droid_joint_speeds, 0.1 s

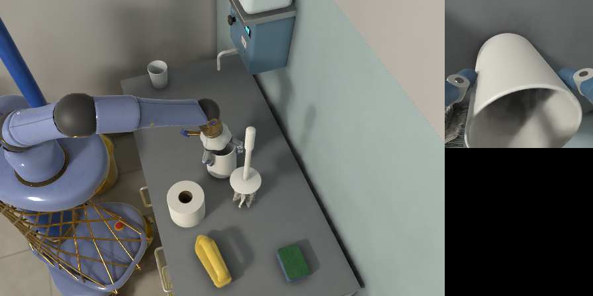R joints 4 48 49 93 -34 45 -25, 514 301 110, 5 24 -97, 19 95 25, 90, tips 0 -54 147, 46 24 147, -46 25 147. Torso joints 594. Camera 831 -326 1161, -25 50 -83, 89 45 0

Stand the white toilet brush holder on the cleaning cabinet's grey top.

[-0.06, 0.03, -0.07, 0.01, -0.05, -0.07, 0.04, 0.47, 0.005, -0.015, 0.005, 0.020, 0.006, 0.005, -0.014, 0.006, 0.001, 0.000]
